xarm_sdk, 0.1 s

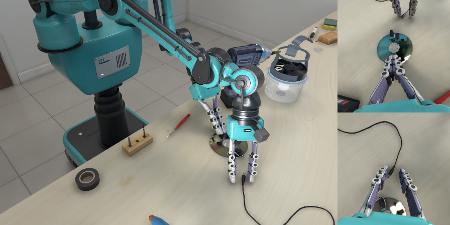R 847 -100 783, 29 -24 -93, -68 -74 -2, 34. L 694 2 781, 67 -14 -73, -21 -98 0, 0. Camera 1045 -560 1378, -56 53 -64, 69 72 0
right.set_servo_cartesian([847.1, -99.6, 783.1, -178.6, -21.9, -43.1])
right.set_gripper_position(249)
left.set_servo_cartesian([693.9, 2.3, 781.0, 179.9, -43.1, -11.9])
left.set_gripper_position(0)

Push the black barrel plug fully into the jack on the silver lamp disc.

right.set_servo_cartesian([847.4, -100.4, 782.2, -178.2, -21.9, -43.2])
right.set_gripper_position(0)
left.set_servo_cartesian([693.5, 2.2, 780.2, 179.9, -42.9, -11.9])
left.set_gripper_position(1)
